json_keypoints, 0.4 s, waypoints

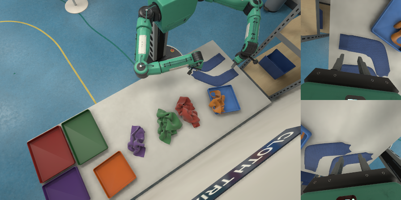R 510 -88 909, -11 22 -97, -79 -61 -5, 47. L 661 212 909, 0 0 -100, 0 -100 0, 44. Base. Camera 919 -716 2015, -31 17 -94, 52 85 -1
{"right": {"points": [523.2, -113.9, 1025.7, 536.7, -67.5, 910.9, 483.5, -108.1, 907.7]}, "left": {"points": [660.2, 211.3, 1028.6, 660.6, 179.8, 908.4, 660.5, 243.8, 908.7]}, "base": [0.0, 0.0, 0.000]}

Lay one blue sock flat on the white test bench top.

{"right": {"points": [525.3, -33.2, 1022.3, 553.4, -15.0, 902.2, 497.2, -51.5, 902.3]}, "left": {"points": [659.9, 211.9, 1027.4, 660.2, 180.4, 907.3, 660.1, 244.4, 907.5]}}
